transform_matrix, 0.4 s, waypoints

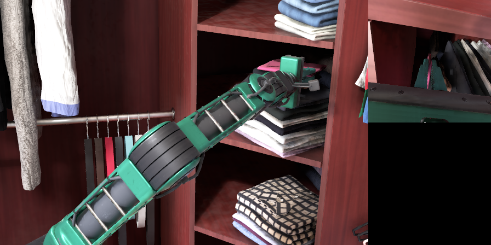R 523 -784 566, 71 -70 -10, -7 7 -100, 9. Camera -910 -124 1009, 91 -19 -36, -21 -98 1
matrix: -0.699 -0.070 0.711 0.523 -0.715 0.066 -0.696 -0.784 0.002 -0.995 -0.096 0.566; gripper: 0.009

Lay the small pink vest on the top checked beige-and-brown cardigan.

matrix: -0.703 -0.057 0.709 0.422 -0.711 0.047 -0.702 -0.685 0.007 -0.997 -0.073 0.587; gripper: 0.000
